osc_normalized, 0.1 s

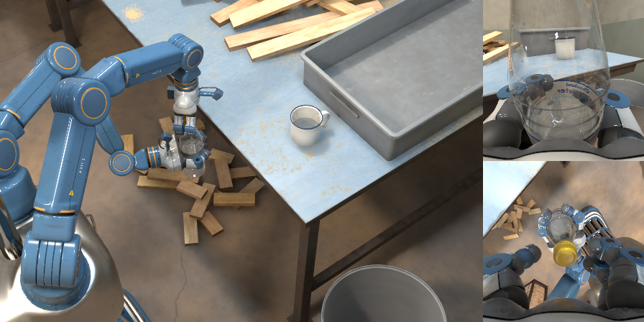R 512 58 146, -6 -6 -100, -68 -73 8, 56, tips 0 -40 110, 16 39 112, -15 38 112. L 534 46 24, 93 -37 0, -37 -93 0, 22, tips 0 23 114, 15 -21 115, -15 -21 115. Camera -79 -1062 1535, 35 52 -78, 82 -57 -2

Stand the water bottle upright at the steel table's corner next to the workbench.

[-0.007, -0.024, 0.074, -0.002, -0.017, 0.014, 0.01, 0.000, 0.000, 0.000, 0.000, 0.000, 0.000, 0.000, 0.000, 0.000, 0.000, 0.000, 0.000, 0.000, 0.000, 0.000, 0.88, 0.000, 0.000, 0.000, 0.000, 0.000, 0.000, 0.000, 0.000, 0.000]
